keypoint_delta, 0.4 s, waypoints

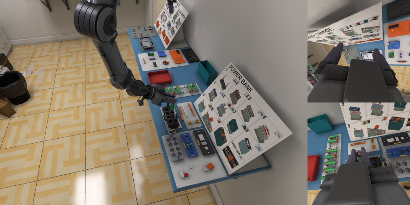R 91 672 649, 83 53 19, 22 0 -98, 17. L 131 507 1387, 14 93 33, -23 36 -91, 94. Base. Camera 1622, 0 73 68, 100 0 0

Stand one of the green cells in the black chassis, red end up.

R500523500504501484496501516 L500500500
